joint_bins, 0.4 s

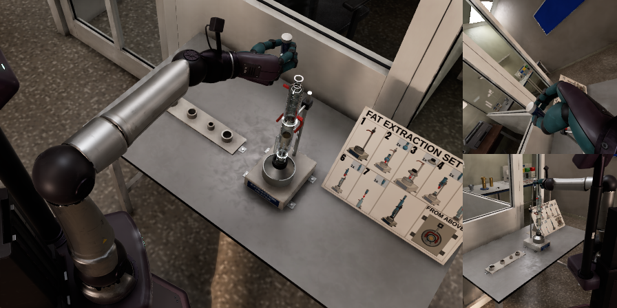R joints -50 2 -11 95 97 -39 -8, 569 267 558, 77 60 -21, 61 -79 0, 16, tips 14 30 124, 23 61 125, 5 61 125, -10 43 56, -22 42 51. Torso joints 525. Camera 186 -461 1313, 20 53 -83, 95 -30 3

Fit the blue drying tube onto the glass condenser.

139 128 120 131 123 148 131 3 128 128 128 128 128 128 128 128 128 128 128 128 128 128 128 128
